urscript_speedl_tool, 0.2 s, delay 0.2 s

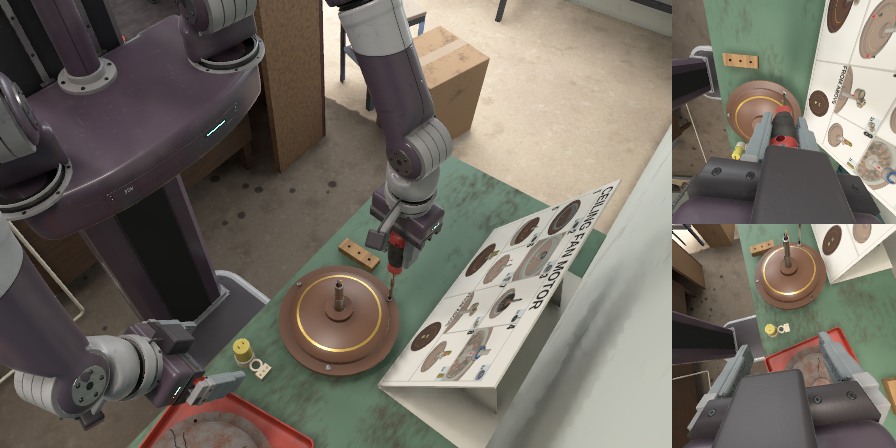R -174 660 272, 39 82 42, 73 0 -68, 94. L 99 667 449, -1 100 0, 72 1 -69, 34. Base. Camera 865, 0 80 60, 100 0 0

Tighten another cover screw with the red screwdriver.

speedl(in_tool([0.000, 0.000, 0.000, 0.00, 0.00, 0.00]), a=5) # right
rq_move(0) # right
speedl(in_tool([-0.001, 0.003, 0.000, -0.01, 0.01, 1.51]), a=5) # left
rq_move(192) # left
set_base([0.000, 0.000, 0.00])
